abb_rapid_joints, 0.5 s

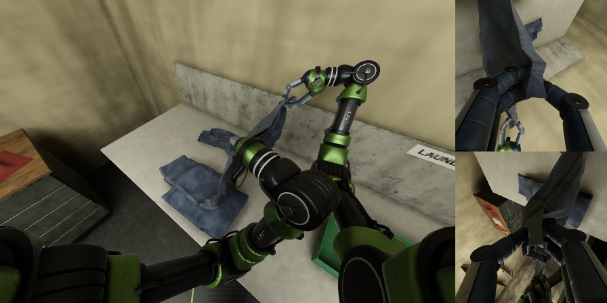R joints 21 55 85 -93 98 -21, 655 -234 477, 1 71 -70, -48 -61 -63, 0, tips 0 -7 145, 12 5 148, -12 5 147. L joints -69 34 131 -103 -98 -138, 406 -39 478, 75 18 -63, 36 69 63, 0, tips 0 5 145, 12 -7 147, -12 -7 148. Torso joints 620. Base. Head 0 49. Camera 109 -8 804, 66 0 -75, 0 -100 0
T_ROB_R: MoveAbsJ [21.2,54.5,85.0,-92.9,97.8,-21.1], vmax, fine, tool0;
T_ROB_R: g_MoveTo 0.0;
T_ROB_R: Set_thumb [0.0,-7.2,144.8];
T_ROB_R: Set_index [11.5,4.9,147.8];
T_ROB_R: Set_middle [-11.5,4.9,146.6];
T_ROB_L: MoveAbsJ [-69.0,34.4,130.8,-103.1,-98.3,-138.3], vmax, fine, tool0;
T_ROB_L: g_MoveTo 0.0;
T_ROB_L: Set_thumb [0.0,4.6,145.1];
T_ROB_L: Set_index [11.5,-6.7,147.5];
T_ROB_L: Set_middle [-11.5,-6.9,147.7];
Set_torso [620.2];
Set_base [0.0,0.0,0.0];
Set_head [0.1,48.8];

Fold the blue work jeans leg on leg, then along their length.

T_ROB_R: MoveAbsJ [21.6,54.5,85.3,-92.4,98.0,-20.9], vmax, fine, tool0;
T_ROB_R: Set_thumb [0.0,18.4,129.6];
T_ROB_R: Set_index [11.5,-18.0,135.0];
T_ROB_R: Set_middle [-11.5,-14.7,135.7];
T_ROB_L: MoveAbsJ [-69.6,34.6,130.4,-103.7,-98.2,-138.4], vmax, fine, tool0;
T_ROB_L: Set_thumb [0.0,-21.2,129.3];
T_ROB_L: Set_index [11.5,16.3,135.5];
T_ROB_L: Set_middle [-11.5,15.7,135.6];
Set_base [-4.9,-6.9,0.0];
Set_head [0.1,48.7];
